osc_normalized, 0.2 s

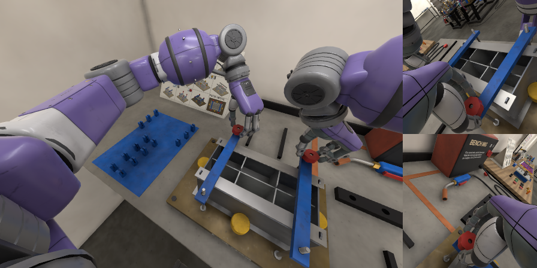R 498 -90 149, 4 2 -100, 32 -95 0, 31, tips 14 22 124, 24 68 126, 5 70 125, -10 43 56. L 493 104 150, 1 0 -100, 46 89 1, 32, tips 15 -23 124, 24 -70 125, 7 -70 126, -10 -43 56. Base. Camera 172 42 436, 60 36 -71, 52 -85 0

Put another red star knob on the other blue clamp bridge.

[-0.003, 0.006, -0.002, -0.007, 0.000, 0.660, 0.24, 0.004, -0.024, 0.001, 0.001, 0.017, 0.000, 0.000, 0.015, 0.001, 0.000, 0.000, 0.000, -0.005, 0.002, -0.002, -0.008, -0.001, 0.670, 0.23, 0.001, 0.022, 0.001, 0.003, -0.018, 0.001, 0.000, -0.015, 0.001, 0.000, 0.000, 0.000, 0.000, 0.000, 0.000]
